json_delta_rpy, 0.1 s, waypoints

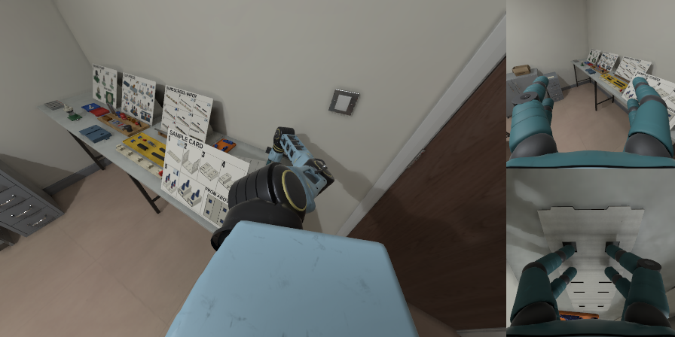R 89 -736 19, 22 -4 -97, 12 99 -1, 43, tips 19 -30 131, 19 29 131, -19 29 131, -19 -30 131. L 454 140 517, 62 -78 -7, -78 -62 -6, 112, tips 19 66 131, 19 -66 131, -19 -66 131, -19 66 131. Base. Head -80 44. Camera 65 -82 641, 13 -71 -70, -98 -18 0

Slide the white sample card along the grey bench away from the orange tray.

{"right": {"position": {"x": -24.9, "y": 18.9, "z": -1.8}, "rotation": {"roll": 0.0, "pitch": 0.1, "yaw": 0.0}, "thumb": {"thumb_x": 0.0, "thumb_y": 0.7, "thumb_z": 0.1}, "index": {"index_x": 0.0, "index_y": 0.3, "index_z": 0.6}, "middle": {"middle_x": 0.0, "middle_y": 0.0, "middle_z": 0.5}, "ring": {"ring_x": 0.0, "ring_y": 0.0, "ring_z": 0.5}}, "left": {"position": {"x": 0.2, "y": -0.4, "z": 0.3}, "rotation": {"roll": -0.3, "pitch": -0.1, "yaw": 0.5}, "thumb": {"thumb_x": 0.0, "thumb_y": 0.1, "thumb_z": 0.0}, "ring": {"ring_x": 0.0, "ring_y": 0.1, "ring_z": 0.0}}, "base": {"forward": -0.4, "left": 0.2, "turn_left": 0.0}, "head": {"pan": 0.7, "tilt": -0.1}}
